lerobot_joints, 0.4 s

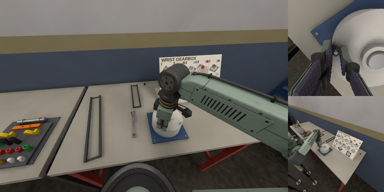R joints 106 110 -62 139 124 -92 -19, 464 -129 94, 0 0 -100, 84 -55 0, 12. Torso joints 611. Base. Head -8 42. Camera 239 -12 487, 73 -10 -67, -14 -99 0
{"j1.pos": 106.1, "j2.pos": 110.1, "j3.pos": -62.2, "j4.pos": 138.7, "j5.pos": 124.0, "j6.pos": -91.7, "j7.pos": -18.8, "grip.pos": 10, "t1.pos": 611.3, "forward.pos": 0.0, "left.pos": 0.0, "turn_left.pos": 0.0, "pan.pos": -8.0, "tilt.pos": 42.1}

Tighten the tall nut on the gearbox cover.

{"j1.pos": 106.9, "j2.pos": 111.6, "j3.pos": -61.7, "j4.pos": 139.1, "j5.pos": 125.1, "j6.pos": -90.4, "j7.pos": 37.3, "grip.pos": 0, "t1.pos": 610.8, "forward.pos": 0.0, "left.pos": 0.1, "turn_left.pos": 0.0, "pan.pos": -8.0, "tilt.pos": 42.1}
